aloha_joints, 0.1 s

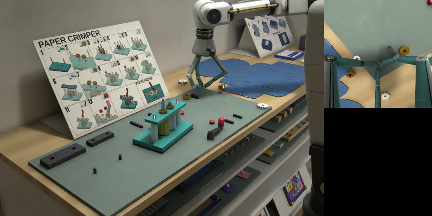R joints 92 56 -95 108 87 -84 25, 578 -289 14, 0 0 -100, 89 46 0, 15, tips 0 -11 167, 13 8 168, -13 7 168. Torso joints 302. Base. Camera -152 692 485, 63 -66 -40, -73 -69 -1
[1.610, 0.982, -1.662, 1.894, 1.511, -1.465, 0.443, 0.08, 0.000, -0.011, 0.167, 0.013, 0.008, 0.168, -0.013, 0.007, 0.168, 0.302, 0.000, 0.000, 0.000]

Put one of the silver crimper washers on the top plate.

[1.649, 0.923, -1.652, 2.024, 1.545, -1.500, 0.773, 0.00, 0.000, -0.007, 0.165, 0.007, 0.004, 0.165, -0.006, 0.004, 0.165, 0.300, 0.000, 0.000, 0.000]
